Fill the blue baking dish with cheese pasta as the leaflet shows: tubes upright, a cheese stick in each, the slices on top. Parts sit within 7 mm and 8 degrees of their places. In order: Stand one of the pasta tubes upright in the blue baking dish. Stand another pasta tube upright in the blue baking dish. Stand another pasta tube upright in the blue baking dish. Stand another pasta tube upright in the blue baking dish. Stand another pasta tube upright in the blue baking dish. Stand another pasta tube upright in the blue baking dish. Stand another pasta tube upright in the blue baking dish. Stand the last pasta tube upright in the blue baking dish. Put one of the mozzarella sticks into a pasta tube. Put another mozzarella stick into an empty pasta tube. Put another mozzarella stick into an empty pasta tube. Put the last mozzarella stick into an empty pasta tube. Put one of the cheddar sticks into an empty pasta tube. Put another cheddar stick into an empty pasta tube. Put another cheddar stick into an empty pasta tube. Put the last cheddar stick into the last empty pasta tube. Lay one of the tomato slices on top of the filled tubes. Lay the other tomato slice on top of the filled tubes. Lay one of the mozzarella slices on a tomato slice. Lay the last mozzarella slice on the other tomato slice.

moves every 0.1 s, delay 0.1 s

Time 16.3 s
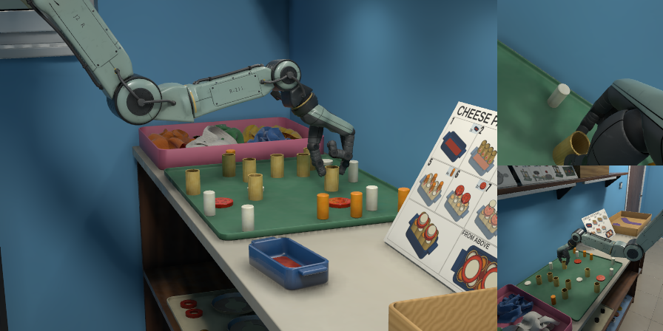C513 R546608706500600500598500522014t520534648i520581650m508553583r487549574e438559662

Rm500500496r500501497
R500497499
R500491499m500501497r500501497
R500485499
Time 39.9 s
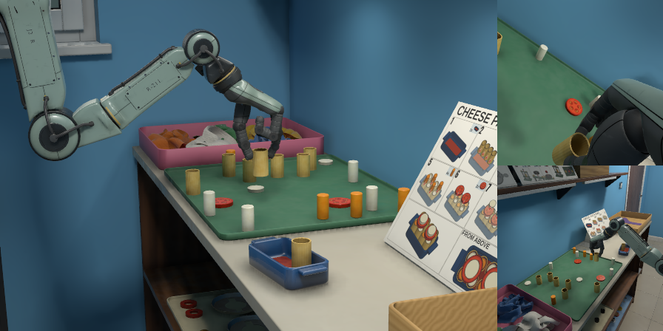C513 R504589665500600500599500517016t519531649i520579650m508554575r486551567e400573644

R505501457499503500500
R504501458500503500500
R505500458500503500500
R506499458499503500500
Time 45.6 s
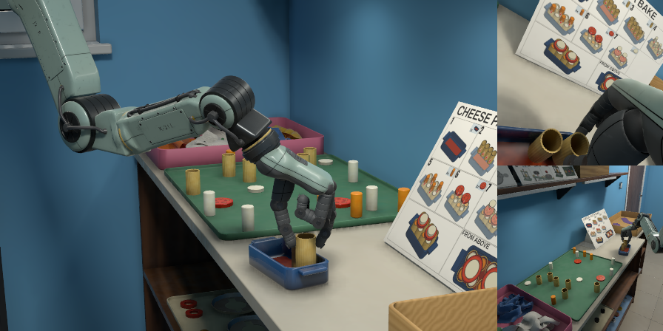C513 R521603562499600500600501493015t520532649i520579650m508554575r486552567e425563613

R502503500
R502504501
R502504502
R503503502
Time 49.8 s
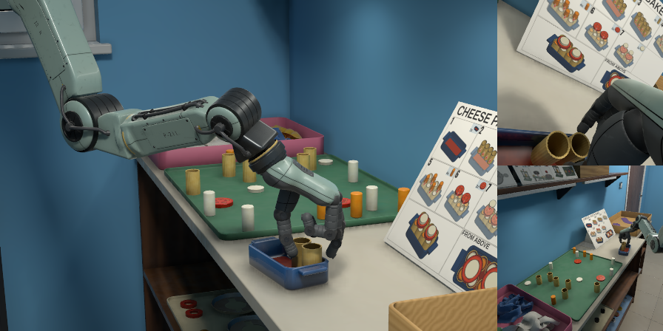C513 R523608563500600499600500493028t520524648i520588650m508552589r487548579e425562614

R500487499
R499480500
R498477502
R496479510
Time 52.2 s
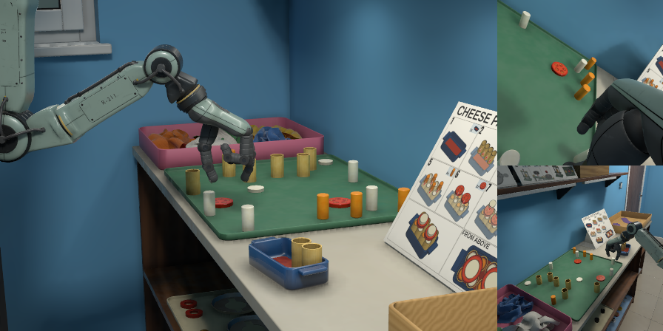C513 R486595647499600499600501506028t520524648i520588650m508552589r487548579e378573643

R483500542501497500500
R484499541
R485499541501498501500
R485500539501498501500
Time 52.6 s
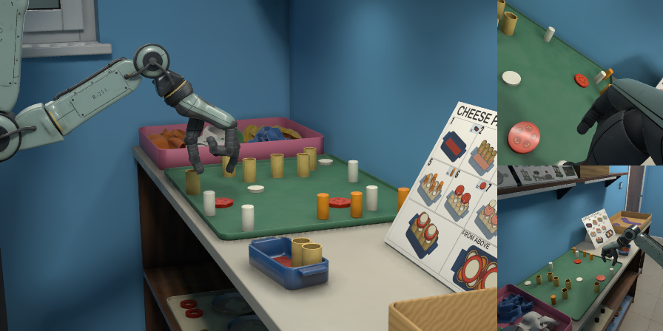C513 R478595665500600499600500509028t520524648i520588650m508552589r487548579e372572638

R489500526
R495500510501499500500
hold
hold
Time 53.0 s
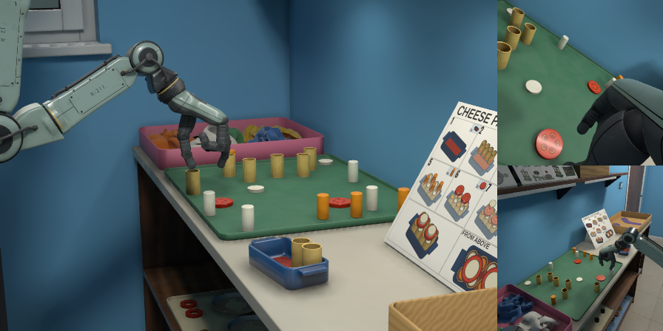C513 R474595675500600499599500511028t520524648i520588650m508552589r487548579e372571634

R501500500
hold
hold
R501500505500501500500
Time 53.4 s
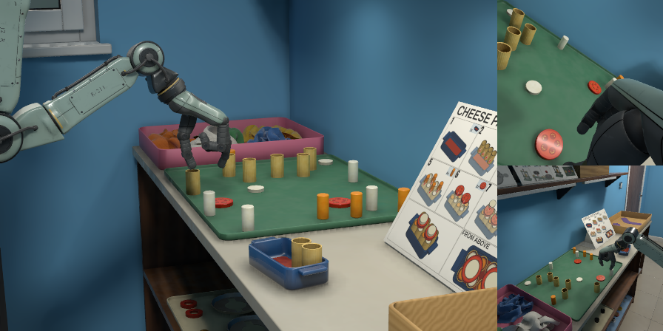C513 R475595675499600500599501511028t520524648i520588650m508552589r487548579e372571634

R502500512500502500500
R503501519500503500500
R504502525500504500500
R502502530500505500500
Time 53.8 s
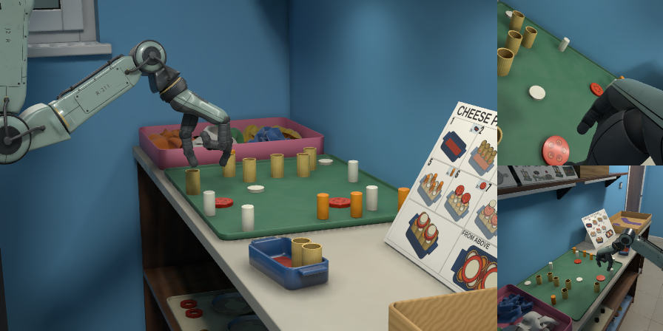C513 R475595681500600500600500507028t520524648i520588650m508552589r487548579e376572634

R498502534500505500500
R491503532501504500500
R484504529
R482504525500501500500
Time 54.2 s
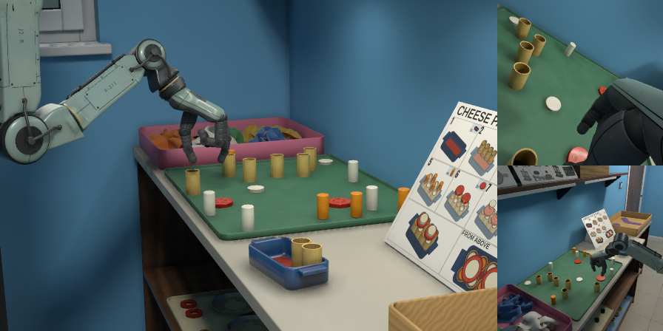C513 R473597695500600500600500500028t520524648i520588650m508552589r487548579e383573636

R484504521500501501500
R487503518501501501500
R490504514
R494506508
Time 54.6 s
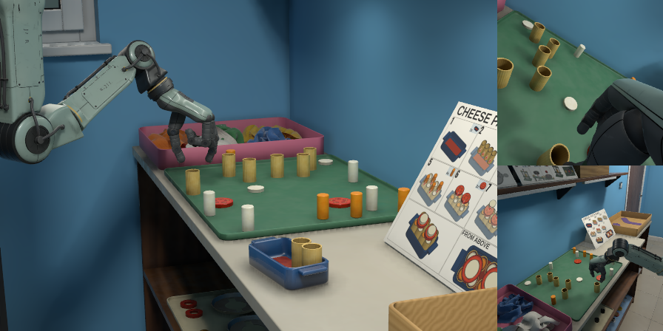C513 R466598704500600500600500498028t520524648i520588650m508552589r487548579e385573637

R497506503
R499504500
R500501500500500500500
hold
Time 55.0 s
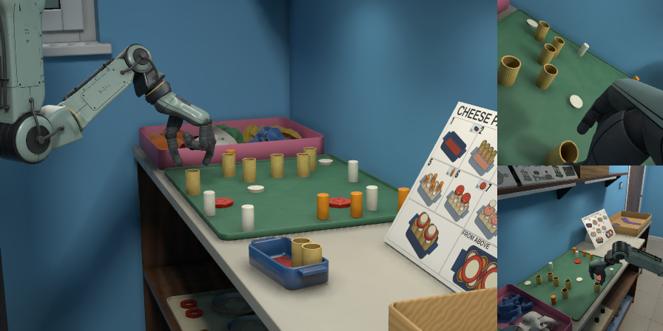C513 R464600705499600500600501498028t520524648i520588650m508552589r487548579e385573636

hold
hold
R499504499
R499508499
R499511500
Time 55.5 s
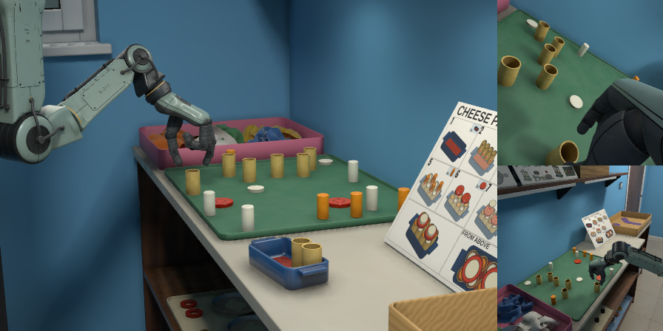C513 R464601705500600500600500498028t520524648i520588650m508552589r487548579e385573636

R499511500
R499510500
R499509500
R499507500
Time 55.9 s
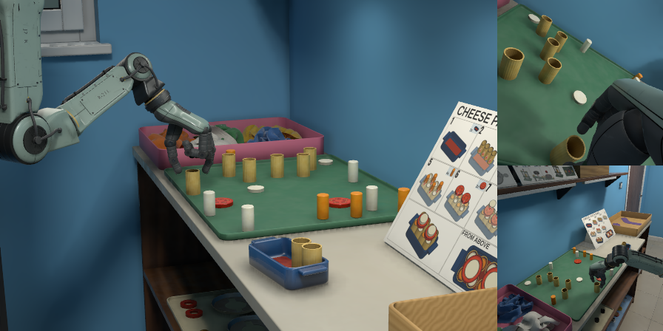C513 R464606705499600500600501498028t520524648i520588650m508552589r487548579e384573635

R500505500
hold
R500501499500501500500
hold
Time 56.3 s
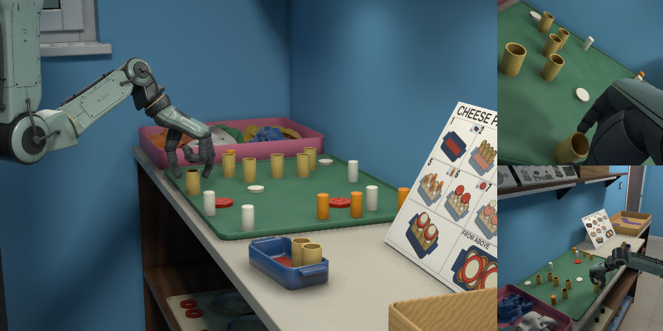C513 R464608705499600500600501498028t520524648i520588650m508552589r487548579e384573634

hold
Rt500501501i500498500
Rt500504501i500495500
Rt500505500i500495500
Rt500506500i500495500
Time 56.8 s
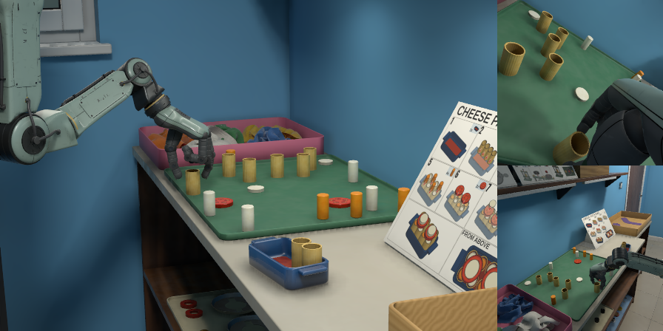C513 R464608705500600500600500498026t520525649i520587650m508552589r487548579e384573634

Rt500506500i500494500
Ri501494500
Rt500505500i501494500
Rt500503499i500497499
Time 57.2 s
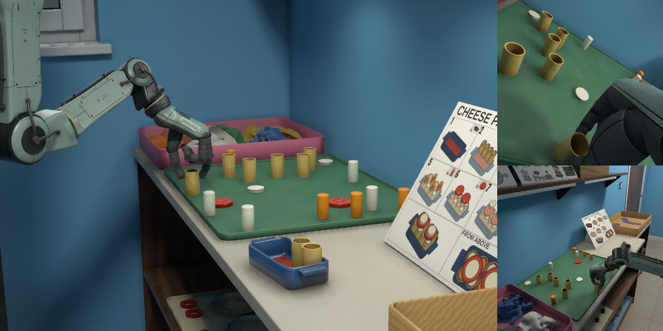C513 R464608705500600500600500498016t520531649i520581651m508552589r487548579e384573634

Rt500507498i500493498m500500498r500500498
Rt501510497i501490497m500500496r500500496
Rt501511497
Ri502489498m500500496r500500496
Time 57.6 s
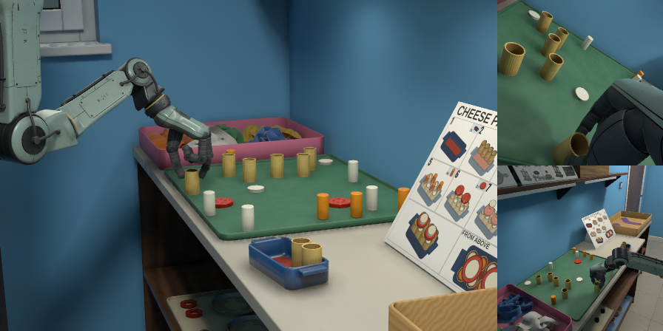C513 R464608705500600500600500498015t520532649i520580650m508552587r487549577e384573634

Rm500500496r500500497
Rm500500496r500500497
Ri501489497m500500496r500501497
R500499500
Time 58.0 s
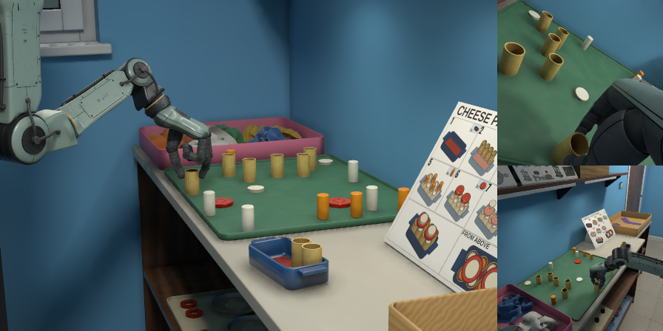C513 R464608705500600500600500498014t520532648i521580651m508553582r487549573e384573634

R499494500m500500496r500501497
R499488500
R500482500m500501497r500501497
R501476500
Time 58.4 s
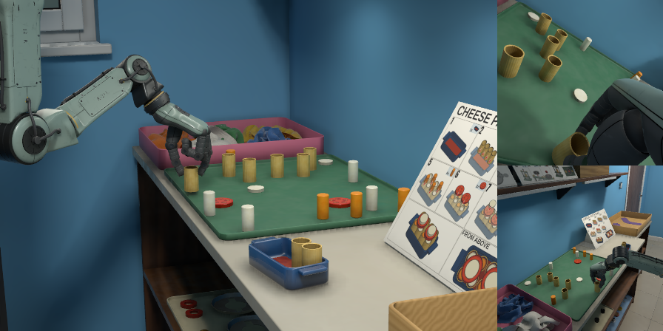C513 R463605705500600500600500498015t520532648i520579650m508553578r487550570e384573634

R502471499
R504468496
R510474489
R516483482
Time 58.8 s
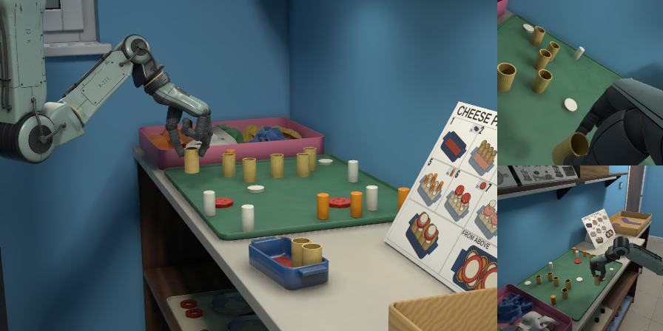C513 R464593704500600500600500498015t520532648i520579650m508554576r487551568e387573638

R523491475
R527497470
R528500468500501500500
R528500468
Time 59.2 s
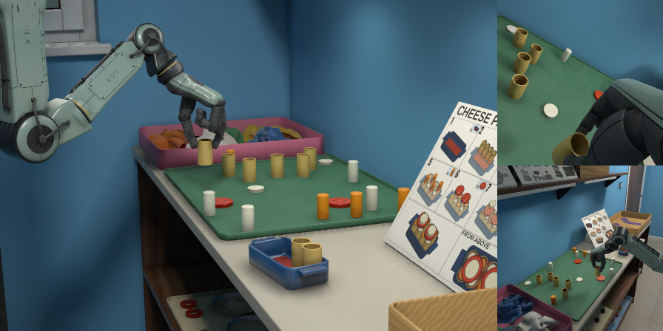C513 R474588694499600500600501498015t520532648i520579650m508554576r487551568e387573640

R527501468
R526502468499501499500
R522500466
R516498463
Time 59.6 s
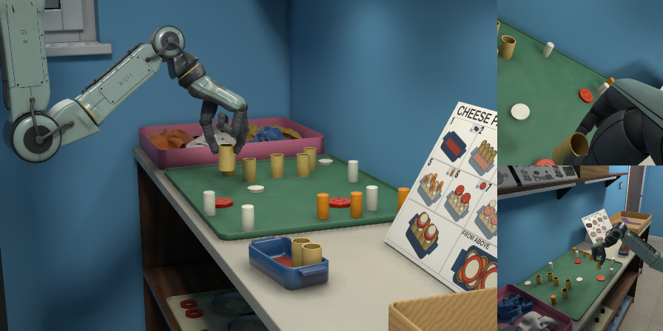C513 R487589680499600501600501497015t520532648i520579650m508554576r487551568e389573642

R511499461
R508500460499501499500
R507499459
R507499458
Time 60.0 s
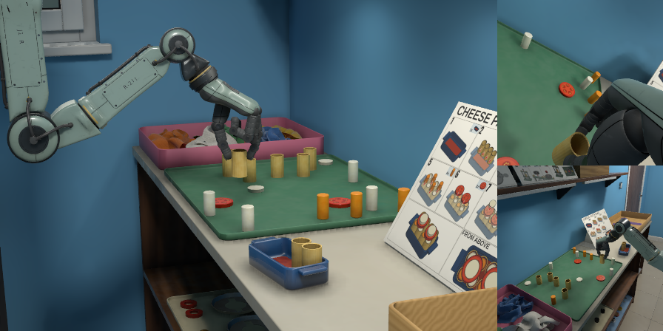C513 R493588663499600500600501496015t520532648i520579650m508554576r487551568e389573642

R508499457500501499500
R509499458
R510500458
R511500458499501500500
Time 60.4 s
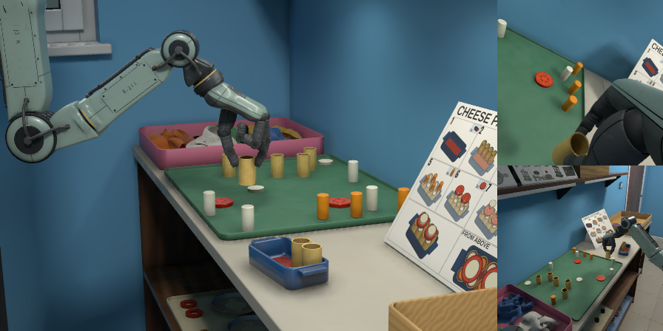C513 R497588644500600501600500495015t520532648i520579650m508554576r487551568e391573642

R510500458
R509500458
R509500458
R510500459499501499500
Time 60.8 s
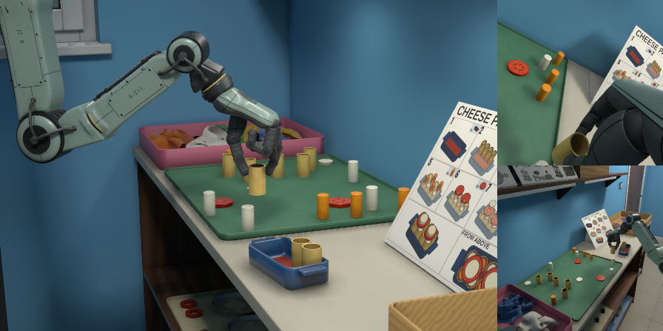C513 R502588625500600501600500495015t520532648i520579650m508554576r487551568e398573640

R509501460
R509500459
R509499458
R509500458
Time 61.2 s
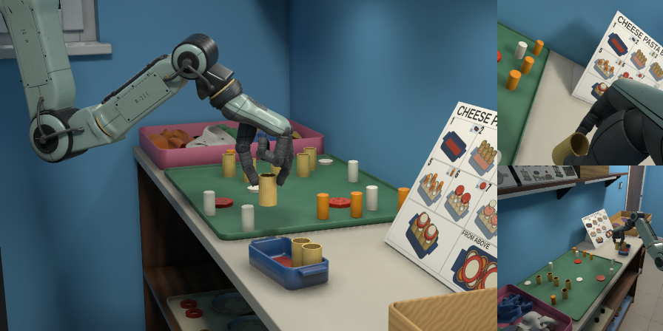C513 R507588606501600501600500494015t520532648i520579650m508554576r487551568e406572634

R508500462499501500500
R506499466
R505499471499501499500
R505500475
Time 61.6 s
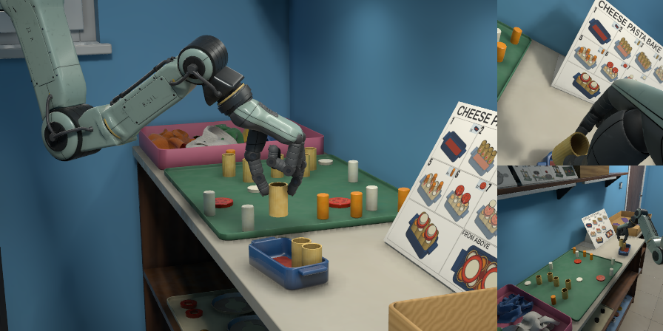C513 R511588589500600500600500494015t520532648i520579650m508554576r487551568e414569627

R504502481
R503504486
R502506493
R501506498
